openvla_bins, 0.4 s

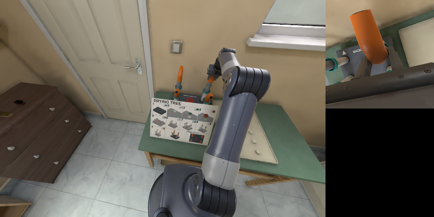R 358 -220 790, 9 27 96, 98 17 -14, 37. Base. Head 10 51. Camera 769, 0 -63 -77

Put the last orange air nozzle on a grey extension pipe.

128 137 139 128 128 128 63 128 128 128 128 128
